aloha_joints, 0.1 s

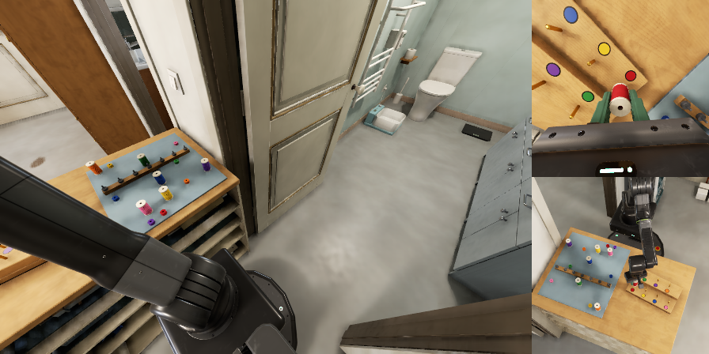R joints -30 39 72 0 68 -12, 572 215 78, 0 -1 -100, 67 -74 1, 29. Torso joints 396. Base. Head -45 48. Camera -113 -54 576, 47 -47 -74, -71 -71 0
[-0.518, 0.684, 1.265, -0.008, 1.193, -0.216, 0.26, 0.396, 0.000, 0.000, 0.000, -0.787, 0.839]

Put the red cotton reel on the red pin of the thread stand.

[-0.518, 0.687, 1.266, -0.008, 1.188, -0.216, 0.17, 0.396, 0.000, 0.000, 0.000, -0.787, 0.839]
